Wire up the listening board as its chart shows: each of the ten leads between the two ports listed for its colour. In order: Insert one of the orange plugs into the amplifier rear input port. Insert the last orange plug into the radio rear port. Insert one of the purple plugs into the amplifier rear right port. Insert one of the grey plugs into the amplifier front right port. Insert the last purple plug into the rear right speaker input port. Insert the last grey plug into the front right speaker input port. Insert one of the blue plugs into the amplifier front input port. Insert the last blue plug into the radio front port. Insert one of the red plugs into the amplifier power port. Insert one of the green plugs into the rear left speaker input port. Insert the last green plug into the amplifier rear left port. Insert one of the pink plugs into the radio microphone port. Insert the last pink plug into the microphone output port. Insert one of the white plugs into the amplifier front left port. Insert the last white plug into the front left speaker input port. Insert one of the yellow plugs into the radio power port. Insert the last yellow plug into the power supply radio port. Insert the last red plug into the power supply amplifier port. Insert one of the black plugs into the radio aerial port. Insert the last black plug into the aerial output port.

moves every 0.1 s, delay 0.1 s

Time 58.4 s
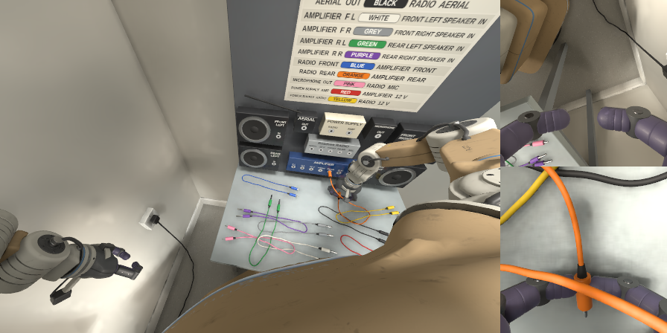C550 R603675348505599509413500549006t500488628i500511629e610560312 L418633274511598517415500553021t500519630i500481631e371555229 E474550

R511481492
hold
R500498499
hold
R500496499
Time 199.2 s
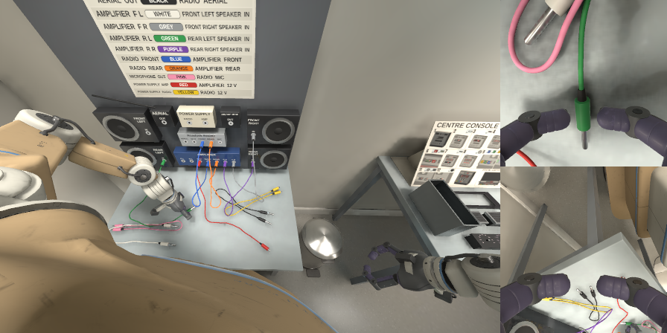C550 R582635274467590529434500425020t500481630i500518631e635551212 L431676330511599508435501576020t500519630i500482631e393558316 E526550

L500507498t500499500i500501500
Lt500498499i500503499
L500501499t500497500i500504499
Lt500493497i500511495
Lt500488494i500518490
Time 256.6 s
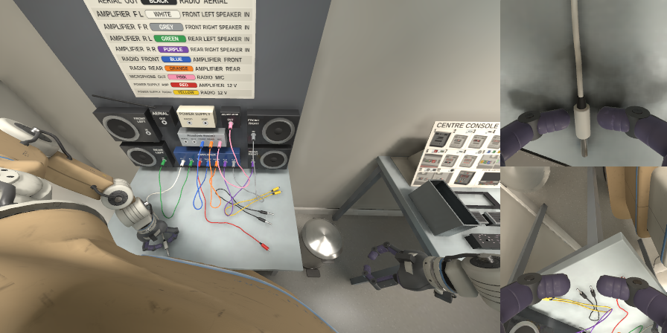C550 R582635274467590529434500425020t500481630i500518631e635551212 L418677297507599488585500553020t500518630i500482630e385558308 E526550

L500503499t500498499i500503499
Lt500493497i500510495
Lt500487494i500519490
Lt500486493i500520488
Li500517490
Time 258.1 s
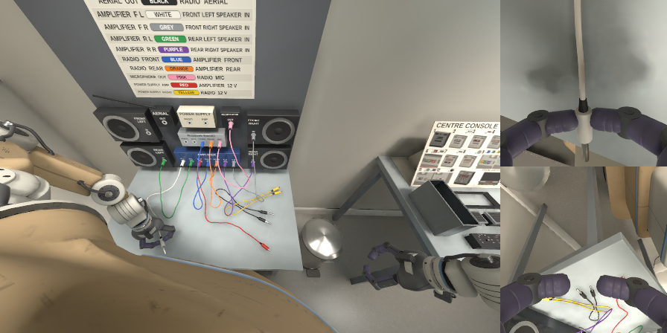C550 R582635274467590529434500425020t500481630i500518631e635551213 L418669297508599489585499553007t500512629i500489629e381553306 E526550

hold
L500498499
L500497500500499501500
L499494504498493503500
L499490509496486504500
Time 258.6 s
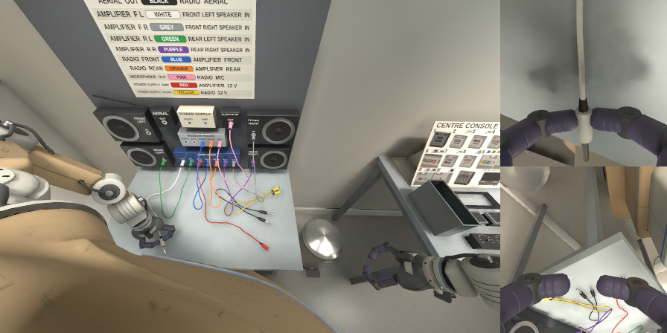C550 R582635274467590529434500425020t500481630i500518631e635551213 L417669297507599488584501555007t500512629i500489629e381552306 E526550

L499485516494477506500
L498480522492470508500
L497478526491467508500t500492495i500510494
L496478528490466506500t500491494i500513493
L495478530490466504500t500489493i500515491
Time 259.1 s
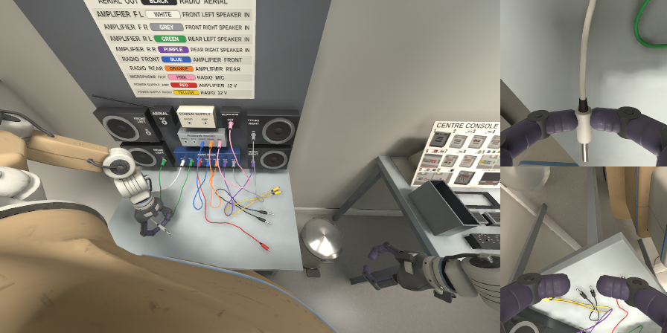C550 R582635274467590529434500425020t500481630i500518631e635551212 L416660308504597478546518587007t500512629i500489629e382549308 E526550

L494478532491466503500t500488492i500517489
L494478533494466501500t500487491i500519488
L494477533497466500500t500487491i500520487
L494474535499465500500t500485490i500522486
L493472536500465501500
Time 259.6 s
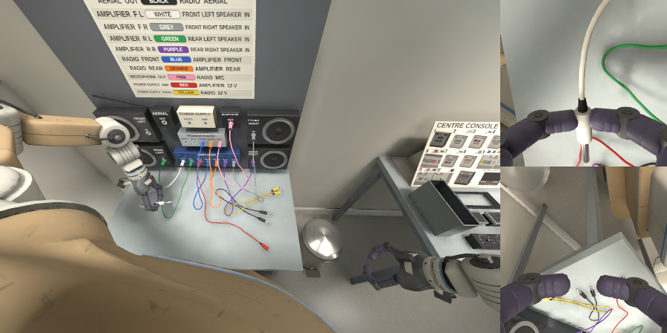C550 R582635274467590529434500425020t500481630i500518631e635551212 L413647327519595473483530594006t500511628i500489628e382546308 E526550

L493470535500465500500
L493468535500464500500
L491466534500465500500
L489464534500465500500
L486462532500464500500
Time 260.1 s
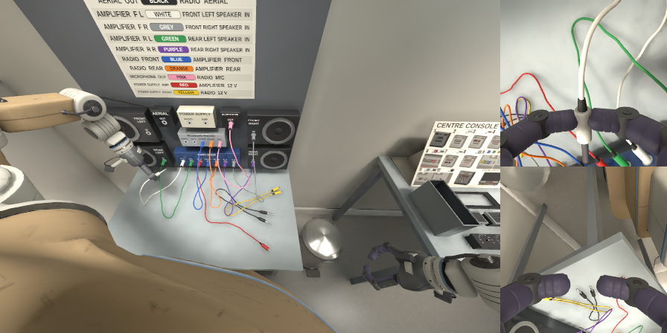C550 R582635274467590529434500425020t500481630i500518631e635551212 L409630347531595491428530563006t500511628i500489629e379541305 E526550

L485463528500466500500
L484467527500469500500
L484473527500472500500
L488481522500479500500
L492489516500486501500
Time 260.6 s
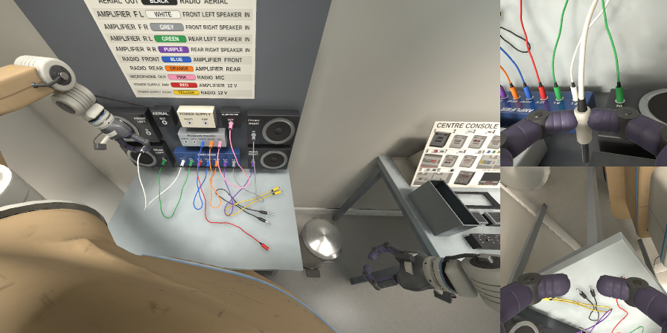C550 R582635274467590529434500425020t500481630i500518631e635551212 L401614364532594510405530511006t500511628i500488629e378538304 E526550

L496494509501493501500t500487492i500521487
Lt500491494i500516491
Lt500494497i500510495
hold
hold
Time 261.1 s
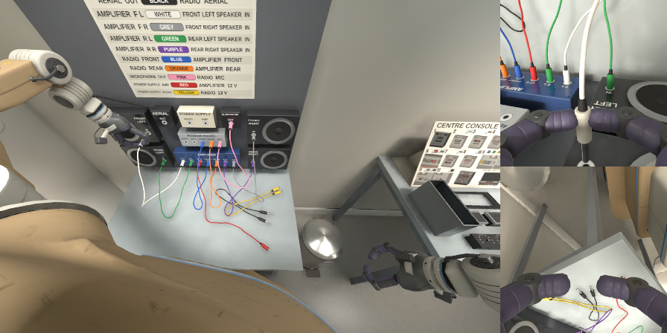C550 R582635274467590529434500425020t500481630i500518631e635551212 L399612368530594513405530503007t500512629i500488629e379538306 E526550

hold
L500499503497501500500
L501499508495501500500
L503499509t500492495i500512494
L502499509t500490494i500514492
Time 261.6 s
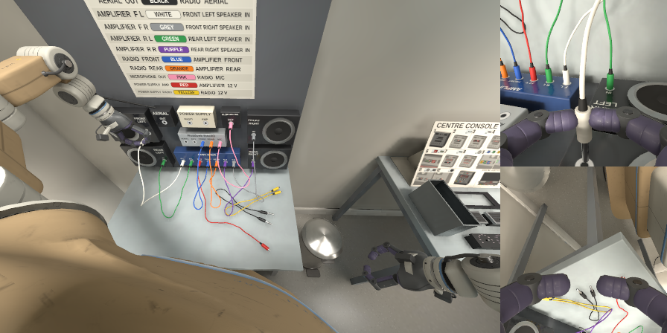C550 R582635274467590529434500425020t500481630i500518631e635551212 L399612370530595509405530502007t500512629i500488629e384538311 E526550

L501499509t500493496i500510495
L501498510
L501498510
L502498511t500491495i500513493e524496519
L502499510t500490493i500515491e525497518
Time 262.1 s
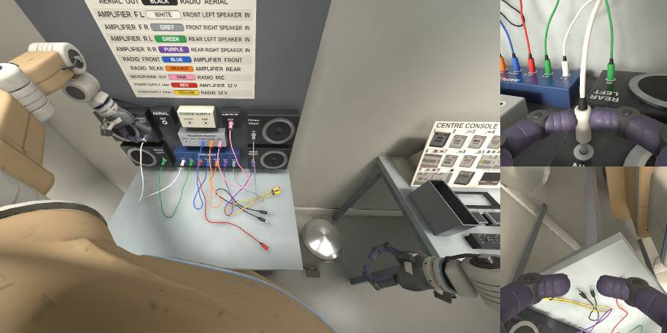C550 R582635274467590529434500425020t500481630i500518631e635551213 L399612376530595509405530502007t500511629i500488629e393537320 E526550

L501499510t500488492i500518489e523499515
L501499509t500487492i500520488
L502498510t500487492i500522486
L502499508t500486491i500523485
L501499503500501500500
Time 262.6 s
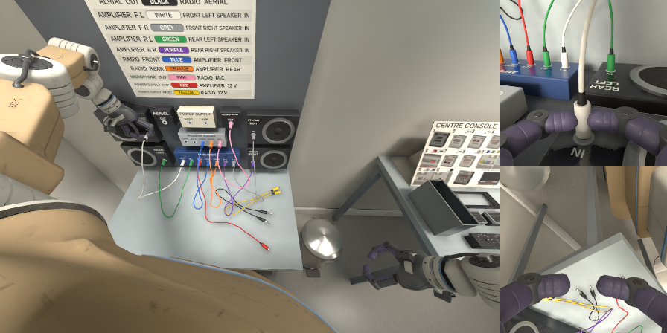C550 R582635274467590529434500425020t500481630i500518631e635551213 L399612380530595509405530502006t500511629i500488629e404536327 E526550

hold
hold
L501499499t500489493i500518489
Lt500496498i500507497
L501498498t500501500i500499500
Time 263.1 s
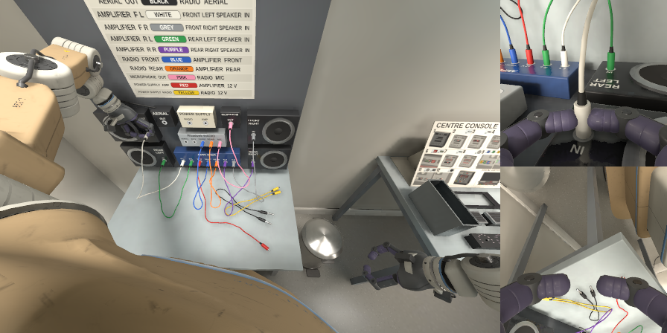C550 R582635274467590529434500425020t500481630i500518631e635551213 L399612380530595508405530503006t500511629i500488630e404536327 E526550

L501498497t500503500i500497500
L499495488t500503500i500497500e476497487
L498487479t500500499i500500499e457493471
L506480474500503503500t500504500i500497500e456489466
Re500502501 L519481472499506506500i500496501e471488474
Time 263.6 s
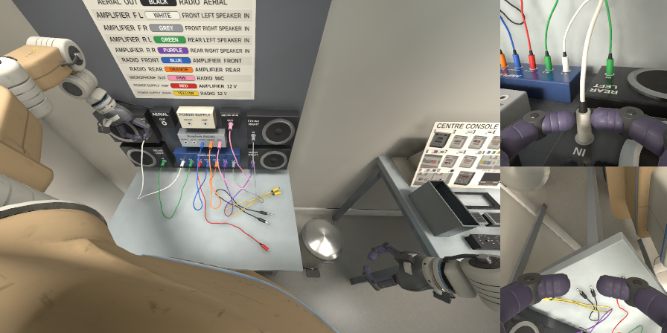C551 R582636273467590529434500425020t500481630i500518631e635551212 L398610374529595508404529503012t500514629i500486630e394535320 E526550

L530483471498509507500t500504501e484487482
L542486466497512509500t500502501e493487490
L551488466497514510500e504481501
L556496469497515510500e516481513
L558504474497515509500e527484523
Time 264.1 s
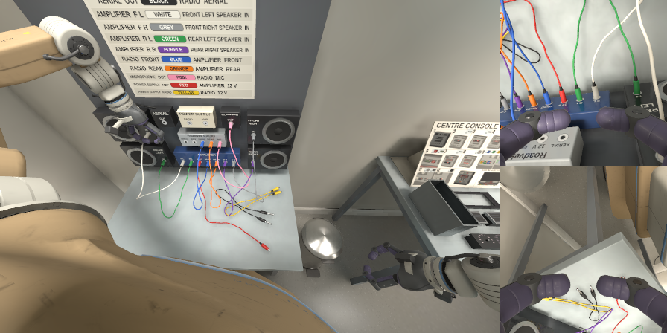C550 R582635274467590529434500425020t500481630i500518631e635551212 L419602359513599502403512522020t500518630i500482631e384527311 E526550

L560509476498515507500e535485527
L561510476499515505500
L559509473500515503500
L558508469500515502500
L556508468500515501500
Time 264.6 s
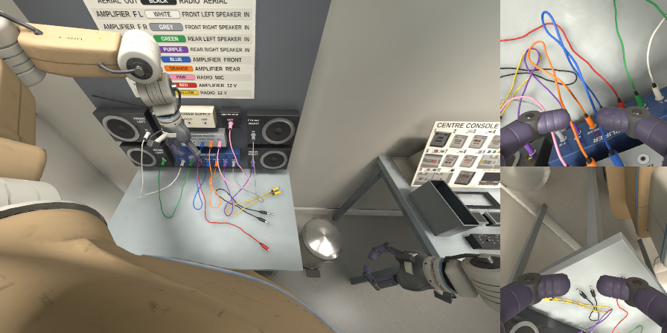C550 R582635273467590529434500425020t500481630i500518631e634551212 L450607346501600500412500547020t500519630i500482631e402520323 E526550

L557509467499516500500e551496519
L556510468499516499500e554497515
L554511470500515498500
L550512473501514497500
L543511478502513497500
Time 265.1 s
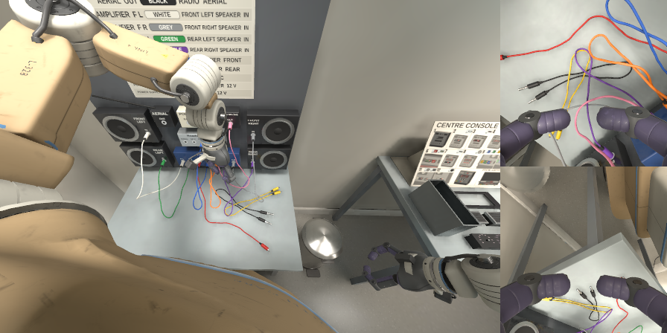C550 R581635273467590529434500425020t500481630i500518631e634551212 L479612330501600501429499570020t500519630i500482631e428518332 E526550

L531508485501510497500
L519505490501506498500
L507502495
hold
hold
